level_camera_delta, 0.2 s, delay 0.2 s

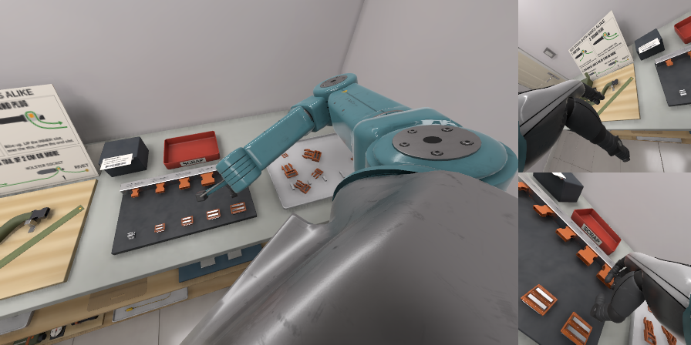R -87 473 322, 0 100 0, -32 0 95, 15, tips 17 25 107, 17 68 107, 7 43 74. L -452 304 20, 0 100 0, 75 0 -66, 96, tips 15 12 123, 21 -106 124, 4 -106 125. Base. Head -49 52. Camera 531, 0 78 62, 100 0 0

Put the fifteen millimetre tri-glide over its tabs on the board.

R568501560500494500501t500499500i500500500m500500500 L500500500500500500500 B500500500
